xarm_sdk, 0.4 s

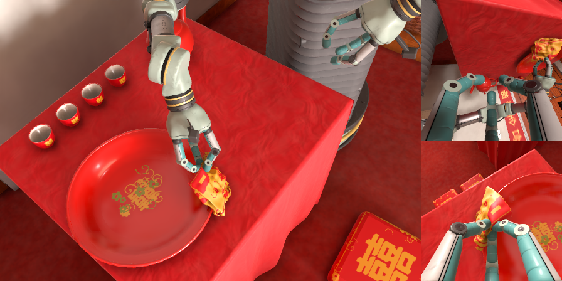R 673 -472 102, 51 15 -85, -22 -93 -30, 0, tips 0 -10 144, 4 5 143, -7 5 144. L 500 -150 234, -19 -60 -78, 98 -16 -12, 30, tips 0 23 147, 20 -12 146, -20 -12 147. Camera 1092 -439 831, -55 -1 -83, 10 99 -7
right.set_servo_cartesian([673.4, -472.3, 101.6, -160.6, -26.3, -22.5])
right.set_gripper_position(3)
right.move_thumb(0.0, -9.9, 144.5)
right.move_index(3.9, 5.3, 142.6)
right.move_middle(-6.6, 4.9, 143.5)
left.set_servo_cartesian([500.2, -150.1, 233.9, -171.6, 37.9, 86.1])
left.set_gripper_position(179)
left.move_thumb(0.0, 22.7, 146.5)
left.move_index(19.9, -11.9, 146.4)
left.move_middle(-19.9, -11.6, 146.6)

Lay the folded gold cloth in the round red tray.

right.set_servo_cartesian([659.8, -523.6, 91.2, -162.0, -28.8, -22.7])
right.set_gripper_position(16)
right.move_thumb(0.0, 4.5, 136.1)
right.move_index(-10.1, -6.0, 131.1)
right.move_middle(9.6, -5.8, 131.0)
left.set_servo_cartesian([500.4, -150.1, 233.9, -171.6, 37.9, 86.2])
left.set_gripper_position(181)
left.move_thumb(0.0, 22.9, 146.4)
left.move_index(19.8, -11.8, 146.4)
left.move_middle(-19.8, -11.6, 146.6)
